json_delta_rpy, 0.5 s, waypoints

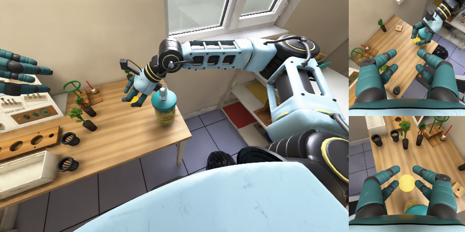R 463 16 224, 23 67 -70, 95 -32 1, 23, tips 19 -21 130, 19 19 129, -19 26 131, -19 -26 131. L 417 169 401, 40 -53 -74, -80 -60 0, 40, tips 19 28 131, 19 -28 131, -19 -28 131, -19 28 131. Base. Camera 118 -25 559, 51 -20 -84, -37 -93 0

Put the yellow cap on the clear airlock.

{"right": {"position": {"x": 6.5, "y": -90.4, "z": 58.0}, "rotation": {"roll": -0.5, "pitch": 0.8, "yaw": 0.6}, "thumb": {"thumb_x": 0.0, "thumb_y": -0.1, "thumb_z": -0.4}, "index": {"index_x": 0.0, "index_y": -0.3, "index_z": -0.1}, "middle": {"middle_x": 0.0, "middle_y": -7.6, "middle_z": -1.7}, "ring": {"ring_x": 0.0, "ring_y": 7.2, "ring_z": -2.0}}, "left": {"position": {"x": -0.1, "y": -0.6, "z": 0.1}, "rotation": {"roll": 0.2, "pitch": 0.0, "yaw": 0.1}, "thumb": {"thumb_x": 0.0, "thumb_y": -0.5, "thumb_z": 0.0}, "index": {"index_x": 0.0, "index_y": -0.1, "index_z": 0.0}, "middle": {"middle_x": 0.0, "middle_y": -0.7, "middle_z": -0.3}, "ring": {"ring_x": 0.0, "ring_y": 0.4, "ring_z": -0.6}}, "base": {"forward": 0.0, "left": -0.1, "turn_left": 0.0}}
